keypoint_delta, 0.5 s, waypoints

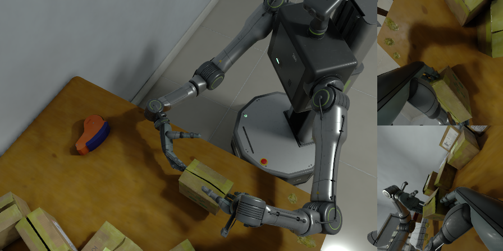R -23 1230 566, 92 -6 -40, -37 26 -89, 114, tips 18 -13 147, 25 124 148, 5 124 149, -15 125 145, -33 123 122. L 64 1196 374, -63 49 60, -54 -84 11, 114, tips 18 13 147, 25 -124 148, 4 -126 149, -15 -125 145, -33 -123 122. Camera 2127, -2 87 48, 100 3 0

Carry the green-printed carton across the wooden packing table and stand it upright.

R477495526501503491493501494t500500500m501503500 L474511519504468494467466519t500500500i500512503m499510502r500500500
